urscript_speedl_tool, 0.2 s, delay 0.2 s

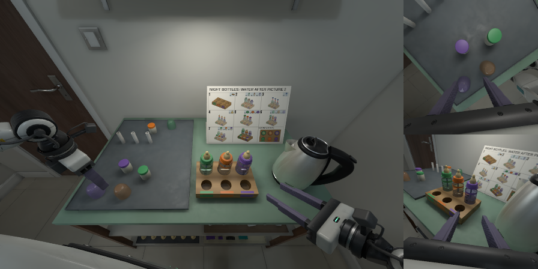R 261 466 194, -47 47 75, 85 1 53, 63. L -381 458 235, 0 100 0, 88 -1 -48, 72. Base. Head 12 44. Camera 557, 0 69 72, 100 0 0

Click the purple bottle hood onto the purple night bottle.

speedl(in_tool([0.000, 0.000, 0.000, 0.00, 0.00, 0.00]), a=5) # right
rq_move(129) # right
speedl(in_tool([-0.017, -0.028, 0.009, 0.00, 0.01, -0.07]), a=5) # left
rq_move(112) # left
set_base([0.000, 0.000, 0.00])
set_head([0.00, 0.00])
